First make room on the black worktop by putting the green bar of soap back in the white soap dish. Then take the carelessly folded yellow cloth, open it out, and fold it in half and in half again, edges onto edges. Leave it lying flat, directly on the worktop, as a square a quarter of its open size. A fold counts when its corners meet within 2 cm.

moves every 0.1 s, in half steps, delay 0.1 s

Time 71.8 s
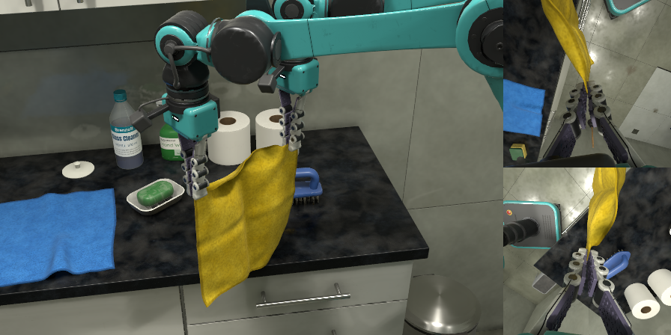C533 R516650499499600500433500574003e622571485 L475649461500600500564500423003e574569424

hold
hold
hold
hold
hold
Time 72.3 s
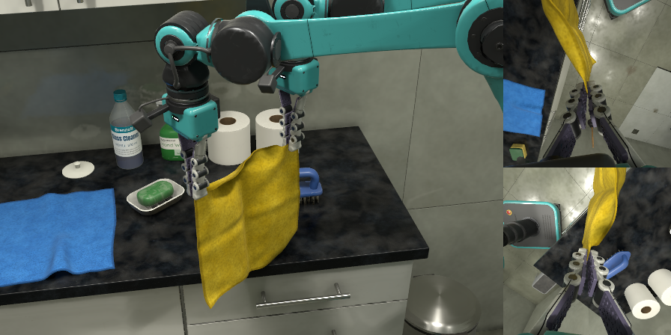C533 R516650499499600500433500574003e622571486 L475649461500600500564500423003e574569424

hold
hold
hold
hold
hold
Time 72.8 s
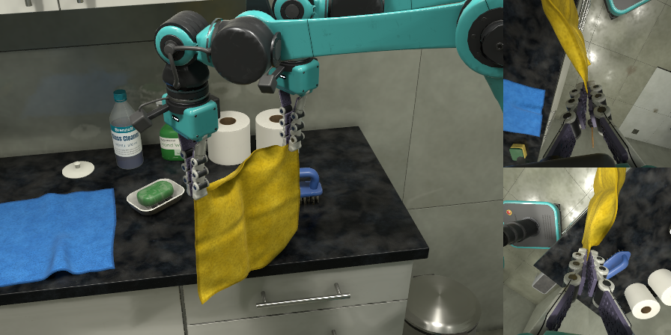C533 R516650499499600500433500574003e622571486 L475649461500600500564500423003e574569424

hold
hold
hold
hold
hold
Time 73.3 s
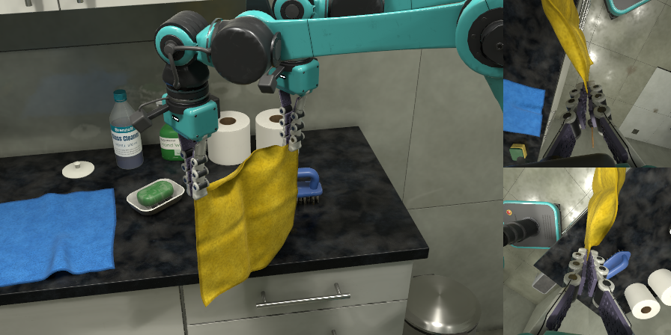C533 R516650499499600500433500574003e622571486 L475649461500600500564500423003e574569424

hold
hold
hold
hold
hold
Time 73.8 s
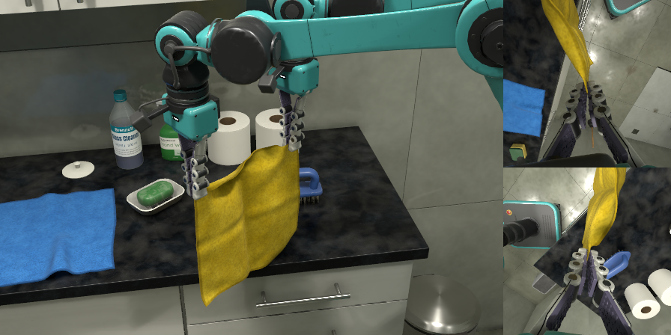C533 R516650499499600500433500574003e622571486 L475649461500600500564500423003e574569424

hold
hold
hold
hold
hold
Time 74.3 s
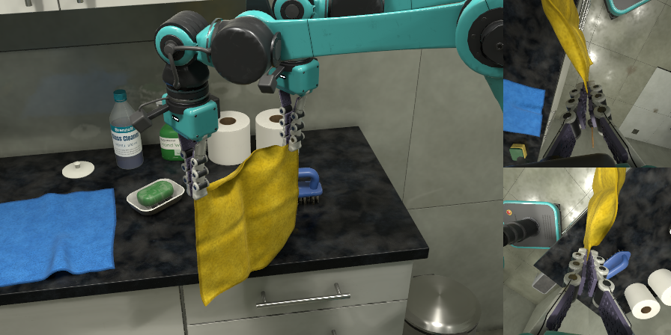C533 R516650499499600500433500574003e622571486 L475649461500600500564500423003e574569424

hold
R515496488 L515496488
R527496473 L527496473
R550496448 L550498448
R568498426 L568500428
R579506417 L579508417
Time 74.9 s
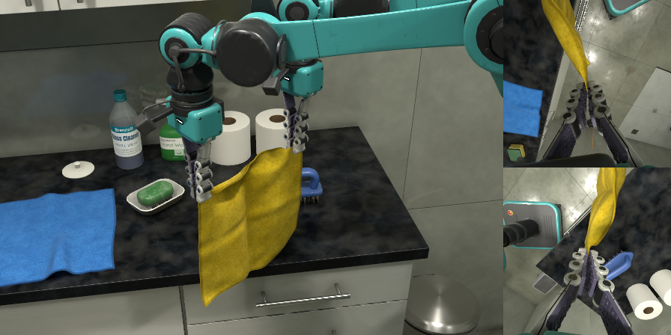C533 R520650495499600500433500574003e628568483 L479649457500600500563500423003e580566421

R577520417 L577520417
R565546434 L565546432
R545570453 L545570453
R518582482 L518582482
R491582511 L493582511
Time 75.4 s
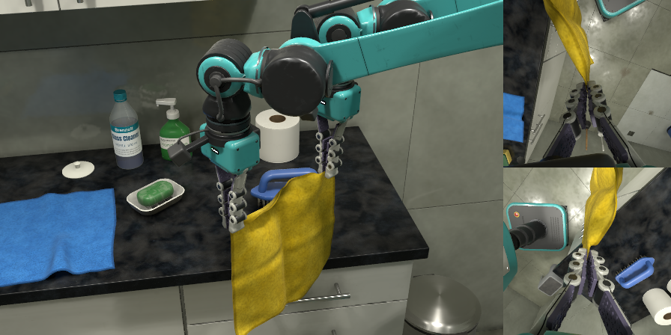C533 R533657481499600500433499574003e635565480 L491657443499600500564501423003e589562416

R463570544 L465570544
R440558571 L442556571
R424548591 L424548589
R415544600 L415544600
R413542604 L411544603
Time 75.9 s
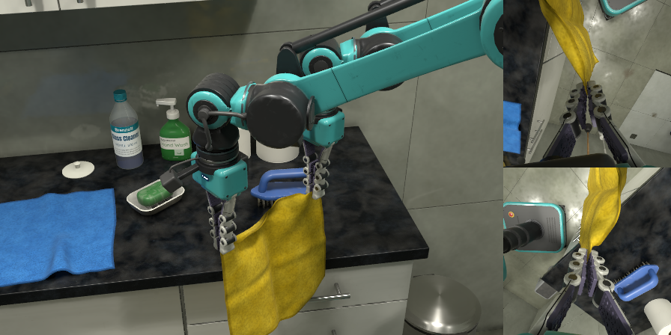C533 R523671491500600499433500574003e621572484 L482670453500600500564500423003e573569423

R411542605 L411542605
R413544603 L411544603
R413548601 L415548602
R416554596 L417554598
R420558594 L420558594
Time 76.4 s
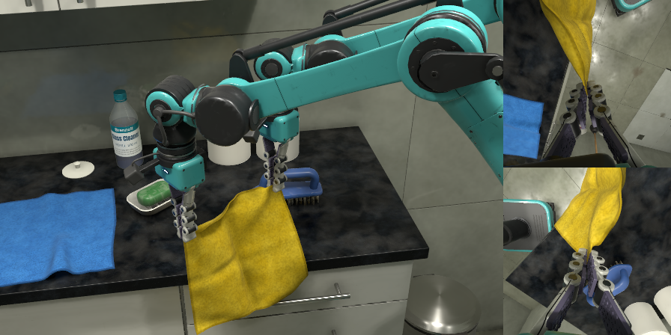C533 R505680511500600499433501574003e604587493 L464680473501600499564499423003e556586434

R424562591 L424562589
R427564587502500504500 L427562585503500506500
R435564582501500510500 L433562580503500512500
R440562575502500518500 L440562573502500518500
R447560568503500526500 L447560568503500526500
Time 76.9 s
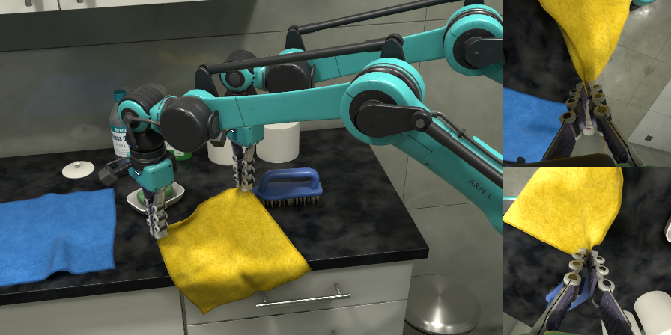C533 R490693527498600500433499574003e592608501 L449693490498600500564501423003e544607444

R451558564504500532500 L451558564504500532500
R453556562504500536500 L453556562504500536500
R456554557502500534500 L454552558504500534500
R463544548501500530500 L463544548503500530500
R472532537502500522500 L472532535505502524500
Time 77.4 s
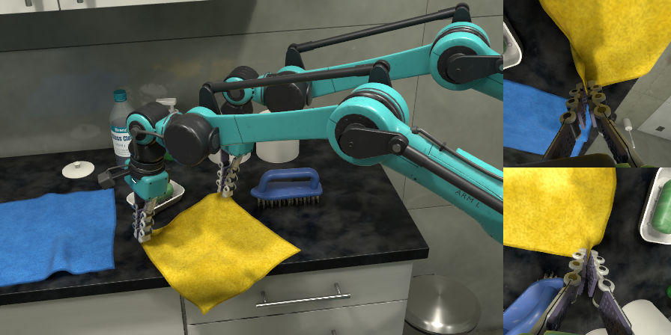C533 R480705539478598501434485574003e591614506 L439705502479598501562514423003e542616450

R484518522502500514500 L484518522
hold
hold
L502496502500500502500
R504496502500500502500
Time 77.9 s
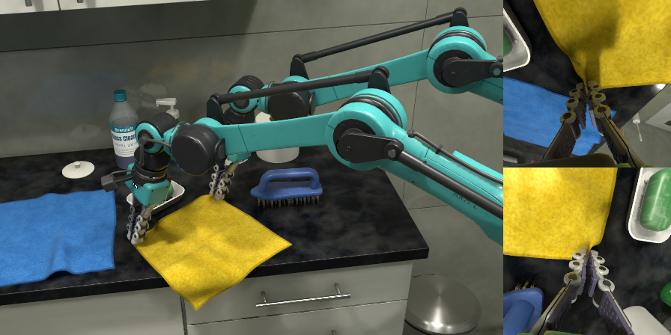C533 R476708543471596501436480574003e591615508 L435708505471596503560521423003e543618451

hold
hold
hold
R502496500
hold
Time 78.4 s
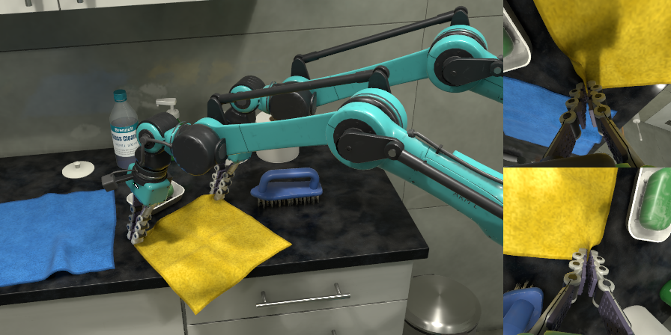C533 R477708543470596501436479574003e591615508 L435708505471596503560521423003e543618451

hold
R500496500 L502496498
hold
hold
hold
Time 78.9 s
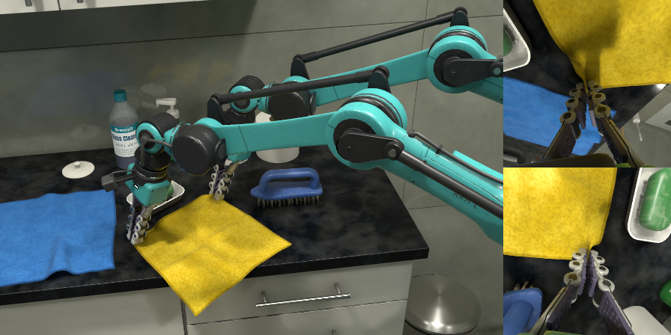C533 R476708543471596501436479574003e591615508 L435708505471596503560521423003e543618451

hold
hold
hold
hold
hold
